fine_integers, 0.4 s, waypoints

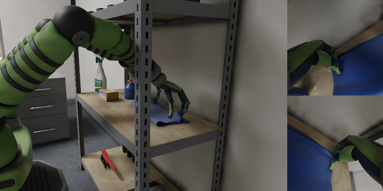R 737 -299 604, 5 -22 -97, 97 -23 11, 34, tips 15 17 146, 23 66 143, 6 66 143. L 769 -44 603, 7 -11 -99, -99 15 -9, 34, tips 15 -17 147, 23 -66 144, 6 -66 144. Camera 171 -1008 907, 48 84 -24, 87 -50 1
73715,-29913,60402,23045,18050,-1417,3392,1461,1687,14649,2321,6593,14331,591,6565,14345,76861,-4406,60289,20304,-23674,2014,3411,1492,-1659,14662,2323,-6583,14368,587,-6559,14369

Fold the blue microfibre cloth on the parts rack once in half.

74056,-29916,60287,22934,17939,-1286,3230,1461,1775,14660,2293,6559,14325,591,6423,14369,77223,-4462,60191,20417,-23856,2445,3231,1511,-1674,14612,2262,-6480,14351,597,-6521,14369
